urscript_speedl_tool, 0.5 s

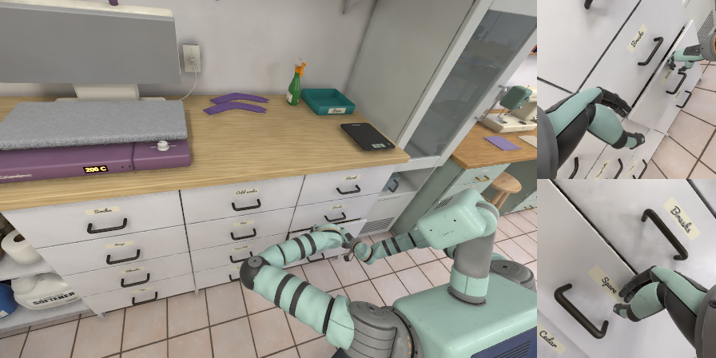R 482 1009 744, -21 84 50, -33 -54 77, 12, tips 13 27 104, 17 52 105, 3 51 105. L 301 833 579, 0 100 1, 3 1 -100, 42, tips 13 -12 104, 18 -66 105, 3 -67 105. Base. Camera 1133, 8 66 75, 99 -13 0

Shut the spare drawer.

speedl(in_tool([-0.001, 0.014, 0.009, 0.00, 0.00, 0.00]), a=5) # right
rq_move(210) # right
set_thumb([0.000, 0.000, 0.000]) # right
set_index([0.000, 0.000, 0.000]) # right
set_middle([-0.001, 0.003, 0.001]) # right
speedl(in_tool([0.000, 0.000, 0.000, 0.00, 0.00, 0.00]), a=5) # left
rq_move(121) # left
set_thumb([0.000, 0.000, 0.000]) # left
set_index([0.000, 0.000, 0.000]) # left
set_middle([0.000, 0.000, 0.000]) # left
set_base([0.000, 0.000, 0.000])
